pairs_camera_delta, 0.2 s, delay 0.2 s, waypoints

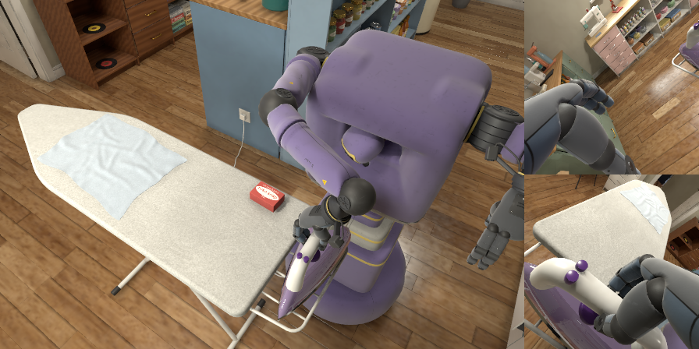R 117 156 841, 16 74 65, -82 -26 50, 15, tips 17 19 105, 26 49 107, 7 49 107. L 423 125 693, 0 67 75, 55 -62 56, 83, tips 17 11 104, 26 -92 107, 7 -92 107. Camera 1713, 0 -67 -74

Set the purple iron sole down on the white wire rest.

R: position x=+0 y=+6 z=+8 rotation rx=-0.4 ry=+0.2 rz=+0.7 grip=-4 thumb thumb_x=+0 thumb_y=-1 thumb_z=+0 index index_x=+0 index_y=+1 index_z=+0 middle middle_x=+0 middle_y=+1 middle_z=+0 | L: position x=+0 y=-1 z=+0 rotation rx=-0.6 ry=+0.1 rz=-0.1
